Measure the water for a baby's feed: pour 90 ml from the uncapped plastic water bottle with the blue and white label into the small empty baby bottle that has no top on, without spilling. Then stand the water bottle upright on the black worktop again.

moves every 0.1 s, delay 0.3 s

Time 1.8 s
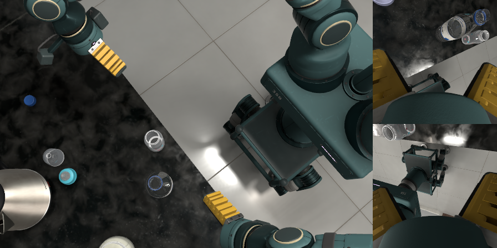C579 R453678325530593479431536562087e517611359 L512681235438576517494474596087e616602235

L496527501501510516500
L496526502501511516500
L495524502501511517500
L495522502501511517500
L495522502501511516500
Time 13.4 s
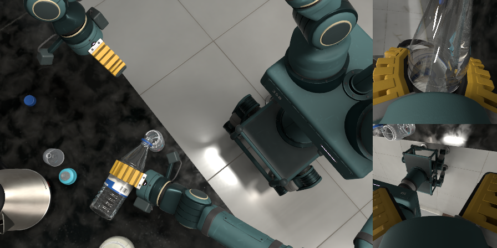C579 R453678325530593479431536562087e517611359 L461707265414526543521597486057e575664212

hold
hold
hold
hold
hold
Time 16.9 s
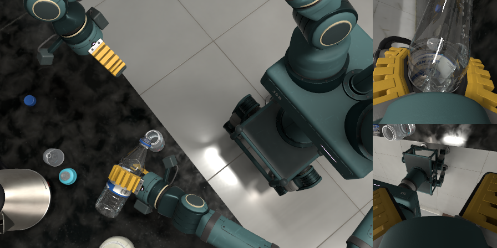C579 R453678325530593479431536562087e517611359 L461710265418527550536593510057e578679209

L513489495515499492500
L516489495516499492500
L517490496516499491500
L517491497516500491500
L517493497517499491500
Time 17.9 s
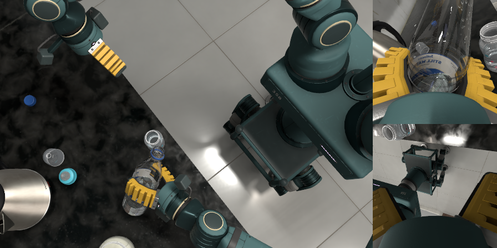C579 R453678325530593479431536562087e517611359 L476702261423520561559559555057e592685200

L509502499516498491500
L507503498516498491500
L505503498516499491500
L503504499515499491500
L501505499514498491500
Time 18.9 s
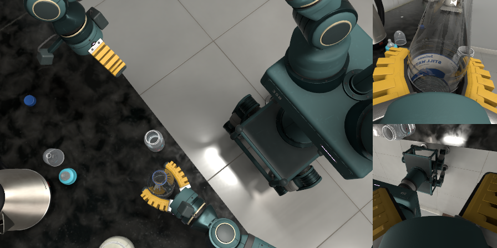C579 R453678325530593479431536562087e517611359 L482706259424509564564503577057e598697199

L499507500
hold
hold
L500501500500500500525
hold
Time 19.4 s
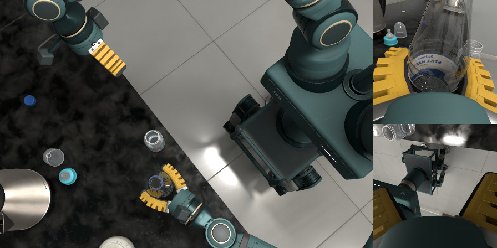C579 R453678325530593479431536562087e517611359 L480711259423509563563500578057e598701200

hold
hold
hold
hold
L505500495
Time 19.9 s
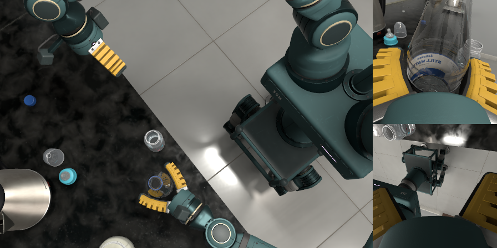C579 R453678325530593479431536562087e517611359 L480712259423509563563500578087e598702200

L514499488
L524498479
L531496475
L534494472e540493486
L534491472
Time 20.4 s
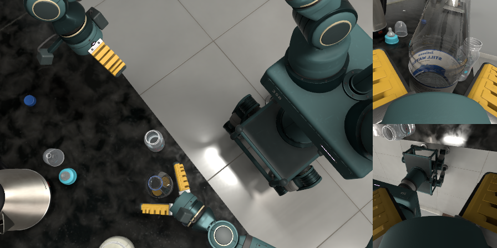C579 R453678325530593479431536562087e517611359 L484712256422509562563500578087e604701198

L532489474
L527488478
L518490485
L509495493
hold
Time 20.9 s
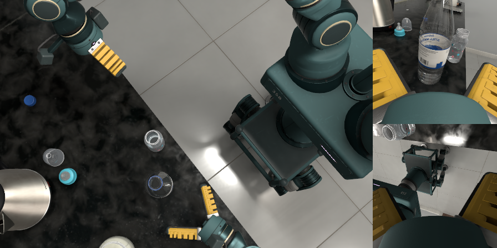C579 R453678325530593479431536562087e517611359 L502707241422509562563501578087e622697192

hold
hold
hold
hold
hold
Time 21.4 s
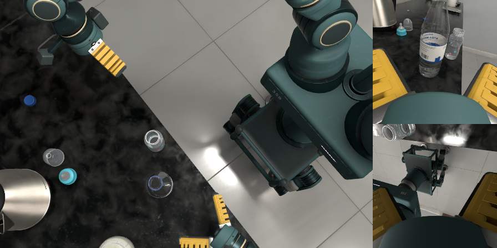C579 R453678325530593479431536562087e517611359 L505705239423509563563500578087e625697192

hold
hold
hold
hold
hold
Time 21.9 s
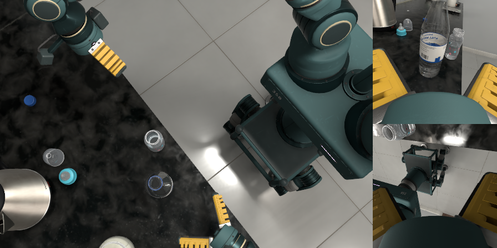C579 R453678325530593479431536562087e517611359 L505705239423509563563500578087e625697192

hold
hold
hold
hold
hold
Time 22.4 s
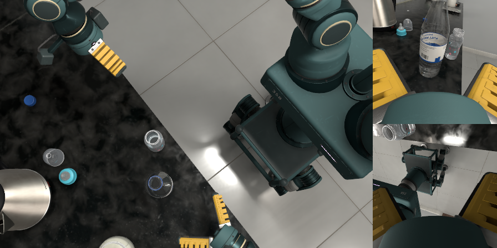C579 R453678325530593479431536562087e517611359 L504705239423509563563500578087e625697192

hold
hold
hold
hold
hold
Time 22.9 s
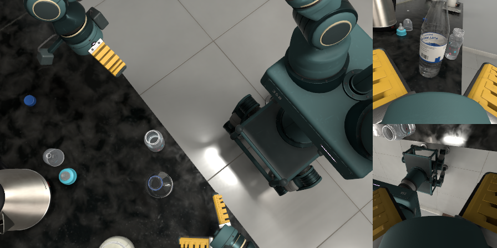C579 R453678325530593479431536562087e517611359 L504705239423509563563500578087e625697192

done
